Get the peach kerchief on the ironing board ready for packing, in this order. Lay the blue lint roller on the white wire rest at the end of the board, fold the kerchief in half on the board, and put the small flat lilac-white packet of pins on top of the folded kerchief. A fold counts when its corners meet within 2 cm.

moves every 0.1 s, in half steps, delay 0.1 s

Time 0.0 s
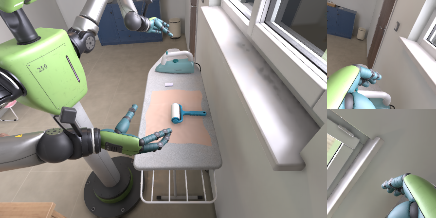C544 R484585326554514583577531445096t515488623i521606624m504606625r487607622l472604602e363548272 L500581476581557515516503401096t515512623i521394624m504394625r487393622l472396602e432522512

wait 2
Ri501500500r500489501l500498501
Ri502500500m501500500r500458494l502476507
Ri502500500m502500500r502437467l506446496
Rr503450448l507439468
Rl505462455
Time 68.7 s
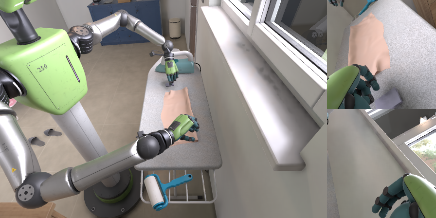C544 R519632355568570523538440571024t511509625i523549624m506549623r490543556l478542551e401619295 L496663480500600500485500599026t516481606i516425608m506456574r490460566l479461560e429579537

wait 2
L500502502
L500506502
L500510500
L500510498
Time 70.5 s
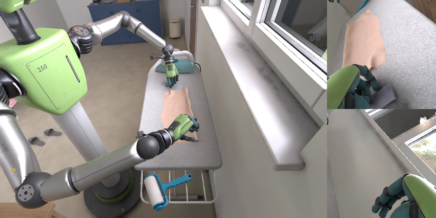C544 R519632355568570523538440571024t511509625i523549624m506549623r490543556l478542551e401619295 L496668480500600500486500599026t516481606i517425608m506456574r490460566l479461560e431581536

hold
Li499500500
hold
Lt500499500i500502500
Lt501496500i501505500
hold
Lt500496500i500505500
Lt500498500i500505500
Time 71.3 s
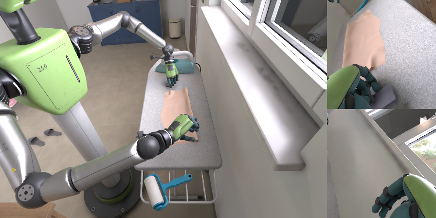C544 R519632355568570523538440571024t511509625i523549624m506549623r490543556l478542551e401619295 L496668480500600500485500599021t517478606i517429608m506456574r490460566l479461560e431581536

Li501505500
Lt501497500i501505500
Lt500499500i500501500
Li500501499r500500499l500500499
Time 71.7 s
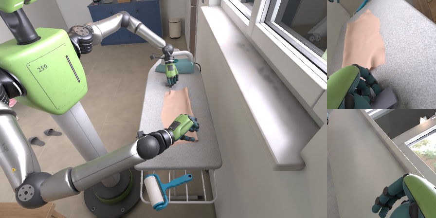C544 R519632355568570523538440571024t511509625i523549624m506549623r490543556l478542551e401619295 L496668480500600500485500599016t517476607i518434608m506456574r490460566l479461560e431581536

L498502500t500496499i500504498m500500497r500500497l500500497
L500504500
Lt500496499i501505499m500500497r500500497l501500497
L500504500m500500497r500500497l501499497
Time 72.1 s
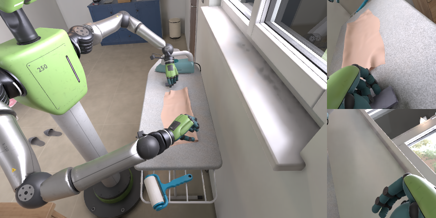C544 R519632355568570523538440571024t511509625i523549624m506549623r490543556l478542551e401619295 L496669480500600500485500599015t517475606i517434607m506456571r490460563l479461557e431581536

Lm500500497r500500497
L500502500m500500497r500500497l500500498
Lm500500497r500499497l500500498
hold
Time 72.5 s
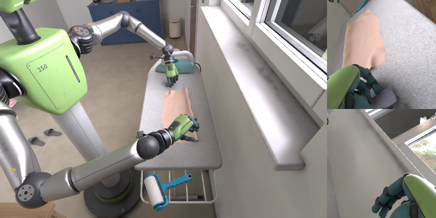C544 R519632355568570523538440571024t511509625i523549624m506549623r490543556l478542551e401619295 L496669480500600500485500599015t517474607i518434608m507456568r490460560l479460554e431581536

Lm500500497r500499498l500499498
hold
hold
Lm500499498r499499499l500499499
hold
hold
Lr500498499
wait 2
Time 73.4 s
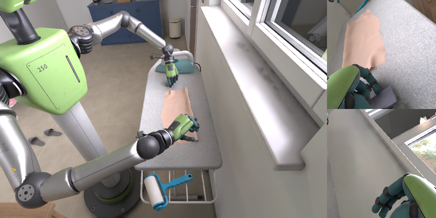C544 R519632355568570523538440571024t511509625i523549624m506549623r490543556l478542551e401619295 L496668480500600500485500599015t517474607i517434608m507455563r490457556l478459551e431581536

L500500500t500498499i500503499
Lt500499500i500501500r500501500
L500502500t500501500i500499500
Lt500502500i500498500
Lt500503500i500498500
Lt500503500i500497500
Lt499504500i499496500
Lt499504500i499496500
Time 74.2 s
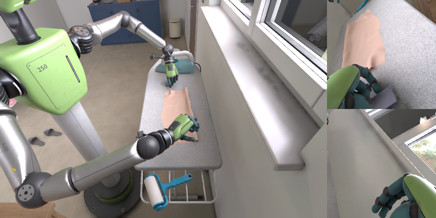C544 R519632355568570523538440571024t511509625i523549624m506549623r490543556l478542551e401619295 L496669480500600500485500599021t517478607i517430607m507455563r490458556l478459551e431581536

hold
Lt500502500i500498500
L500502500498500500500
L500502500494500500500t500499500m500501512r500502510l501502509
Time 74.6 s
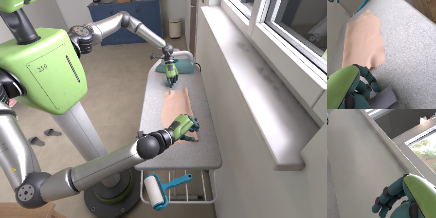C544 R519632355568570523538440571024t511509625i523549624m506549623r490543556l478542551e401619295 L496669480500600499485501599025t516481606i517428607m507455563r490458556l478459551e431581536

L500502502492500500500t500497500i500503500m500501511r500502509l501502508
Lt500494499i500506499m500500506r500500505l500501504
L498504500t500492499i501508498m500500497r500499498l500500498
L498504498498500500500t500500501i500498501m500500502r500500502l500500501
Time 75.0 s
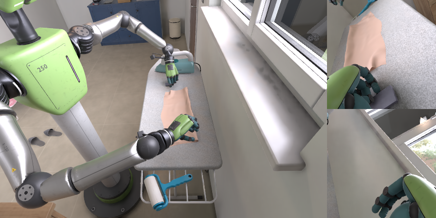C544 R519632355568570523538440571024t511509625i523549624m506549623r490543556l478542551e401619295 L496669480500600496485504599017t516476605i517433606m507456571r490459563l479461557e430581536

Li499495501r500500502l500500502
Li499494501l500500502
Lt501503501i500498500r500500501l500500501
L500504502t501498501i500505500
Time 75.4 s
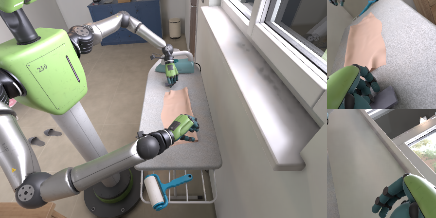C544 R519632355568570523538440571024t511509625i523549624m506549623r490543556l478542551e401619295 L496669480500600495485505599020t516477606i517427608m507456574r490459565l478461559e430581536

Lt501497501i500505500
Li501505500
Lt501498501i501505500
Lt500501500i500502499m500500499
Lt500498499i500503498m500500497r500500498l501500498
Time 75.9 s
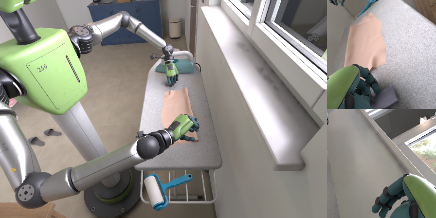C544 R519632355568570523538440571024t511509625i523549624m506549623r490543556l478542551e401619295 L496668480500600495485505599015t517475606i517433608m507456574r490460566l478461559e430581536

Lt500497499i500503498r500500497
L500502500t501496500i501504499m500500497l501500497
Li501505499m500500497r500500497
Lm500500497r500500497l501500498
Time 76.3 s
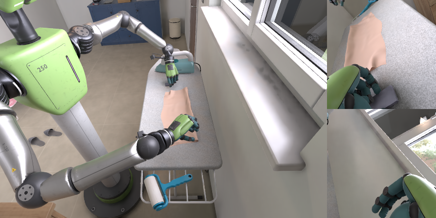C544 R519632355568570523538440571024t511509625i523549624m506549623r490543556l478542551e401619295 L496668480500600495485505599015t517474606i518433607m507456570r490460563l479461556e430581536

L498504498m500500497r500500497l500500498
Lm500500497r500500497l500500498
L498504498500500500500
Lt500497499m500500497r500499497l500499498
hold
Lm500500497l500499498
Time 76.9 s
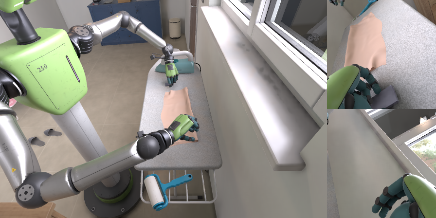C544 R519632355568570523538440571024t511509625i523549624m506549623r490543556l478542551e401619295 L496668480501600495485505599015t517474606i518433608m507456565r491459557l479460552e430581536

Lm500499498r499499499
L500500500
L500498500
L500494500r500499499l500499499
L500488500
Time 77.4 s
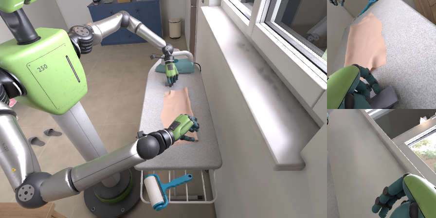C544 R519632355568570523538440571024t511509625i523549624m506549623r490543556l478542551e401619295 L496668480500600495485505599015t517474606i518433608m507455563r490458557l478459551e430580536

L500484500
L500482500
L500482500
L500482500
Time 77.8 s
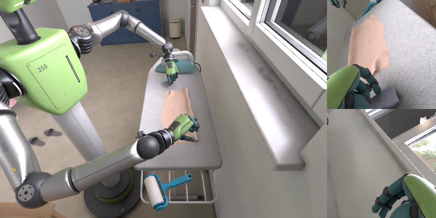C544 R519632355568570523538440571024t511509625i523549624m506549623r490543556l478542551e401619295 L496665480500600495485505599015t517474606i518433608m507455563r490458556l478458551e429580537

L500484500
hold
hold
hold
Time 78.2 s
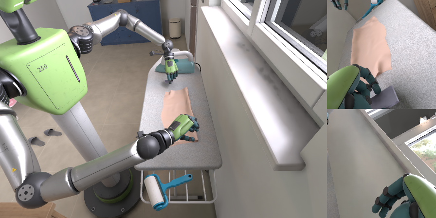C544 R519632355568570523538440571024t511509625i523549624m506549623r490543556l478542551e401619295 L496662480500600495485505599015t517474606i518433608m507455563r490458556l478458551e428579537

L501492486
L504484468500502500500
L507478450
L508478433500504500500
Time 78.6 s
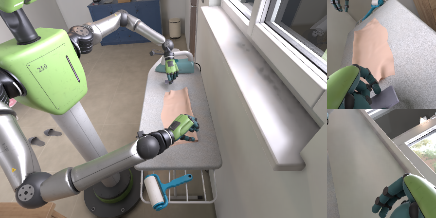C544 R519632355568570523538440571024t511509625i523549624m506549623r490543556l478542551e401619295 L497659474500600495486505599015t517474606i518433608m507455563r490458556l478458551e430580536

L510482419500504500500
L511488409500504500500
L511494405500504500500
L511498405500506498500
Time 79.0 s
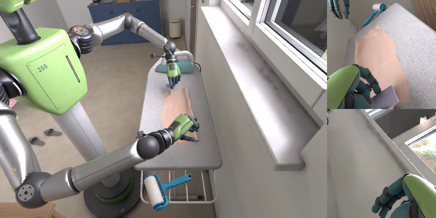C544 R519632355568570523538440571024t511509625i523549624m506549623r490543556l478542551e401619295 L500657455500600496489504599015t517474606i518433608m507455563r490458556l478458551e439584531

L511500405
L513500405498504500500
L513502409500504500500e555518451
L511506411500504500500
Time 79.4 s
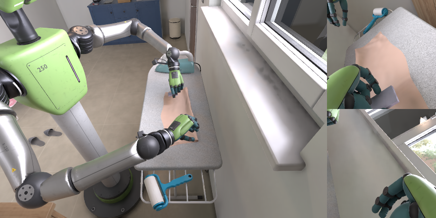C544 R519632355568570523538440571024t511509625i523549624m506549623r490543556l478542551e401619295 L503657435500600495493505600015t517474606i518433608m507455563r490458556l478458551e451590522

L510510425500504498500
L507518440
L505524448
L506528454
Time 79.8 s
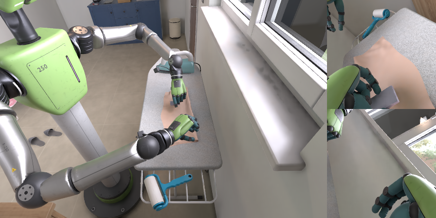C544 R519632355568570523538440571024t511509625i523549624m506549623r490543556l478542551e401619295 L505661420500600496494504600015t517474606i518433608m507455563r490458556l478458551e459594512

L504526464
L503520476
L501510488
hold
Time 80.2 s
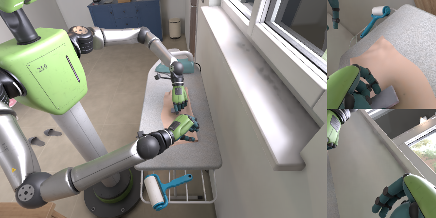C544 R519632355568570523538440571024t511509625i523549624m506549623r490543556l478542551e401619295 L505665414500600496494504600015t517474606i518433608m507455563r490458556l478458551e461597508

hold
L500500500t501496498r500499500
L500502500
L500506500
L500508500
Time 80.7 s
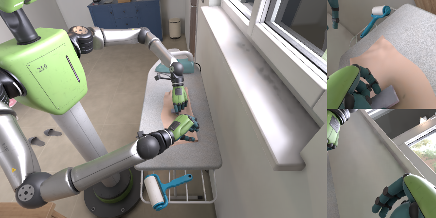C544 R519632355568570523538440571024t511509625i523549624m506549623r490543556l478542551e401619295 L505666414501600495494505600015t518474606i518433608m507455563r490457556l478458551e462597507

L500506500
L500504500
L500504500
L500504500
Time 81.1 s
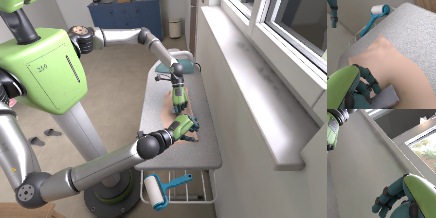C544 R519632355568570523538440571024t511509625i523549624m506549623r490543556l478542551e401619295 L505667414501600495494505600015t518474606i518433608m507455563r490457556l478458551e462598507

L500504500
hold
L498504500
hold
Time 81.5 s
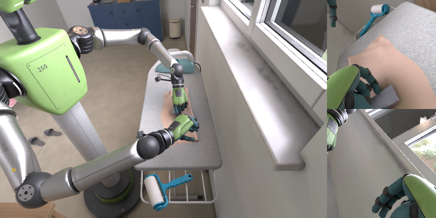C544 R519632355568570523538440571024t511509625i523549624m506549623r490543556l478542551e401619295 L505667414501600495494505600015t518474606i518433608m507455563r490457556l478458551e462598507

L500502500
hold
hold
L500498500
hold
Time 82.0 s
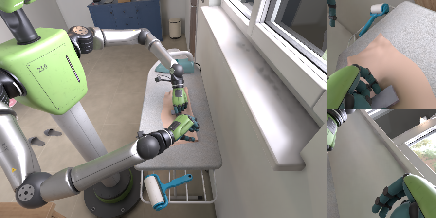C544 R519632355568570523538440571024t511509625i523549624m506549623r490543556l478542551e401619295 L505668414500600495494505600015t518474606i518433608m507455563r490457556l478458551e462598507

hold
hold
Lt500498499i500502500
Lt499500500i500501500
Lt500501500i500499500
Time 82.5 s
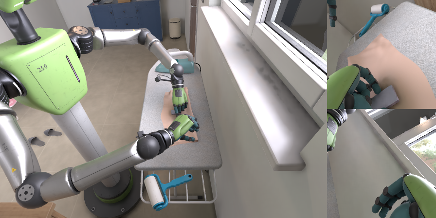C544 R519632355568570523538440571024t511509625i523549624m506549623r490543556l478542551e401619295 L505668414501600495494505600015t518474606i517433608m507455563r490457556l478458551e462598507

Lt500502500i500498499
Lt500503500i500498499
Lt500504501i500497500
Lt500503500i500497500m500501503r500501502l500501501
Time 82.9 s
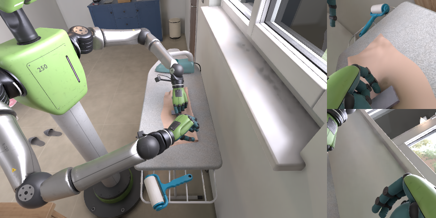C544 R519632355568570523538440571024t511509625i523549624m506549623r490543556l478542551e401619295 L505668414501600495494505600020t517477607i517430608m507455563r490457556l478458551e462598507

Lt499501500i499498500m500500506r500500504l501503503
Lm500500506r500502506l501502505
Lm500500506r500501503
Lm500501505r500503504l500500502
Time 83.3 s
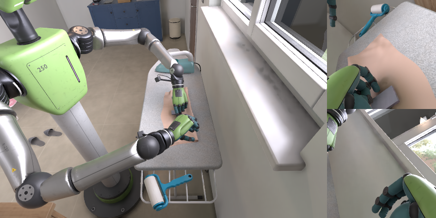C544 R519632355568570523538440571024t511509625i523549624m506549623r490543556l478542551e401619295 L505668414501600495494505600022t517478607i517428608m507456570r490459561l479461555e462598507

Lm500501504r500502503l500500502
Lr500501503
L500492500t500504500i500496500r500500502l500500502
L500476500l500500502
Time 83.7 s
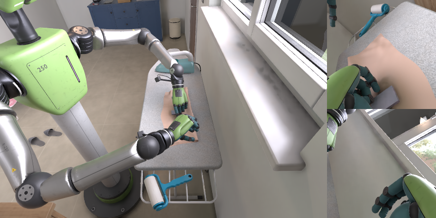C544 R519632355568570523538440571024t511509625i523549624m506549623r490543556l478542551e401619295 L505668414500600495494505600021t517478607i517428608m507457574r490460564l479461557e462598507

L500456502r500499501e500476508
L500438504l501500502e501470510
L502428508e497470514
L503430520500500498500
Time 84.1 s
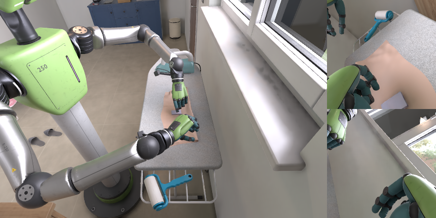C544 R519632355568570523538440571024t511509625i523549624m506549623r490543556l478542551e401619295 L506655415501600495494505600027t517482607i517424608m507457574r490460566l479461560e461592510

L504436532501500490500
L504446544503498478500
L505456554504496468500
L505462562506494466500
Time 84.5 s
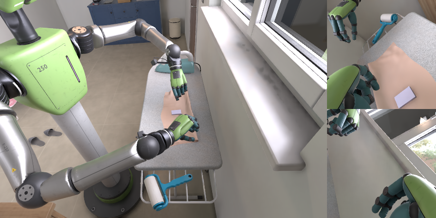C544 R519632355568570523538440571024t511509625i523549624m506549623r490543556l478542551e401619295 L507643424516599498493504600027t517482607i517424608m507457574r490459566l479461560e454587518

L508466570506494466500
L508470572504496466500
L508470574504496464500
L508470574506496464500
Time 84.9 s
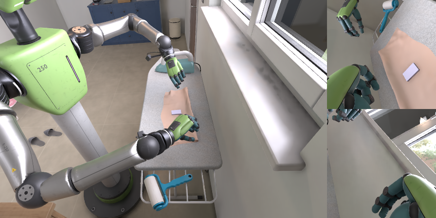C544 R519632355568570523538440571024t511509625i523549624m506549623r490543556l478542551e401619295 L510635440542591503490502599027t517482607i517424608m507457574r490459566l479461560e441582530

L508472572506494466500
L508472574504494466500
L508474568504496466500
L507478560504496470500
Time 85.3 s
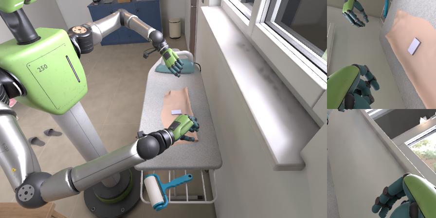C544 R519632355568570523538440571024t511509625i523549624m506549623r490543556l478542551e401619295 L512628456564577508487500599027t517482607i517424608m507457574r490459566l479461560e426577538

L507482548503496478500
L504488532503498484500
L503494518
L500498508500500496500
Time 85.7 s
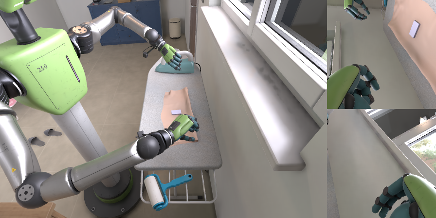C544 R519632355568570523538440571024t511509625i523549624m506549623r490543556l478542551e401619295 L513625463573568511485500599027t517482607i517424608m507457574r490459566l479461560e419574541

hold
L500500500500500500500
hold
hold
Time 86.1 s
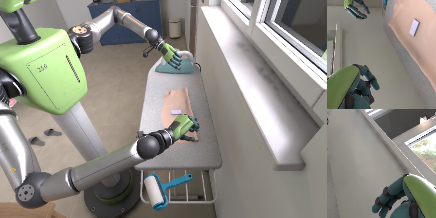C544 R519632355568570523538440571024t511509625i523549624m506549623r490543556l478542551e401619295 L513625464573567511485500599027t517482607i517424608m507457574r490459566l479461560e418574541

hold
hold
hold
hold
